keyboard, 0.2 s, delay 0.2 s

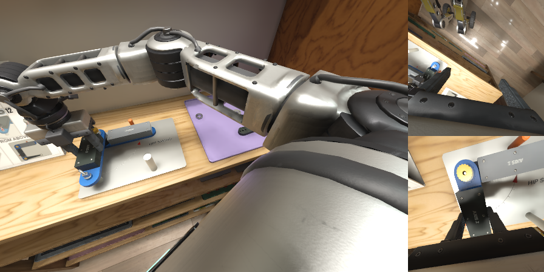R -341 346 239, 0 100 1, 94 0 33, 48. L -404 79 -92, 0 100 0, -74 0 -67, 110. Base. Head -42 50. Camera 432, 0 77 64, 100 0 0

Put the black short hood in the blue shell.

R> f1 z10
